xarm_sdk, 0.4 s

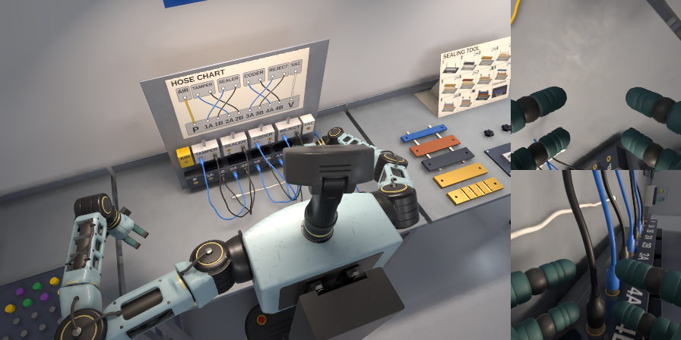R 537 -156 69, 1 93 -38, 0 38 93, 25, tips 19 -21 109, 19 21 109, -19 21 109, -19 -21 109. L 331 461 221, 9 -12 -99, 76 65 -1, 40, tips 19 28 113, 19 -28 113, -19 -28 112, -19 28 112. Base. Camera -204 205 1115, 58 -16 -80, -32 -95 -4
right.set_servo_cartesian([537.1, -155.9, 69.4, 112.2, 0.0, 179.2])
right.set_gripper_position(191)
right.move_thumb(18.7, -20.8, 109.3)
right.move_index(18.6, 20.5, 109.4)
right.move_middle(-18.6, 20.7, 109.2)
right.move_ring(-18.6, -20.5, 109.0)
left.set_servo_cartesian([330.9, 461.1, 221.0, -179.6, 8.5, 130.3])
left.set_gripper_position(306)
left.move_thumb(18.6, 28.2, 112.8)
left.move_index(18.6, -28.1, 112.7)
left.move_middle(-18.6, -27.9, 112.2)
left.move_ring(-18.6, 28.1, 112.3)
base.move(0.0, 0.0, 0.0)

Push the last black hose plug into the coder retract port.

right.set_servo_cartesian([507.1, -218.5, 91.8, 112.3, 0.0, 179.4])
right.set_gripper_position(303)
right.move_thumb(18.7, -28.6, 112.2)
right.move_index(18.6, 28.3, 112.3)
right.move_middle(-18.6, 28.4, 112.1)
right.move_ring(-18.6, -28.4, 111.9)
left.set_servo_cartesian([330.6, 461.1, 221.1, -179.6, 8.5, 130.3])
left.set_gripper_position(308)
left.move_thumb(18.6, 28.0, 112.0)
left.move_index(18.6, -28.1, 112.1)
left.move_middle(-18.6, -28.2, 112.3)
left.move_ring(-18.6, 28.4, 112.4)
base.move(0.1, 0.0, 0.0)
